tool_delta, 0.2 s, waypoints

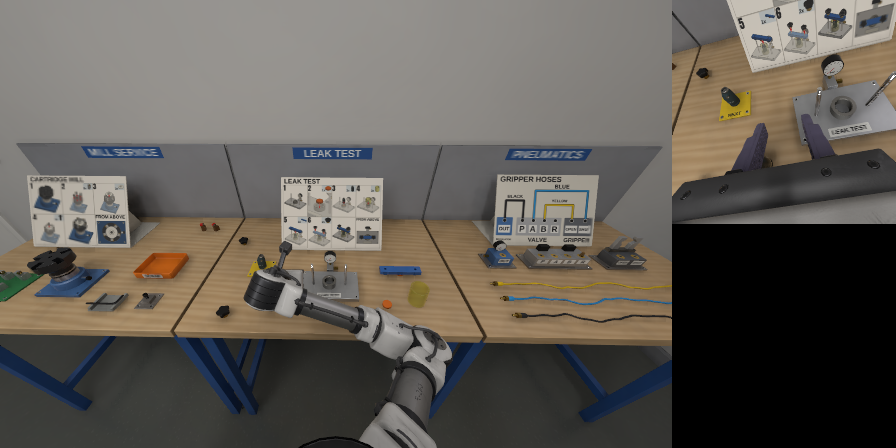R -140 501 464, 0 64 77, 100 0 0, 46. Base. Head 0 34. Camera 620, 0 57 82, 100 0 0

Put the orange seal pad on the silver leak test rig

R494581511500467502500 B500500500
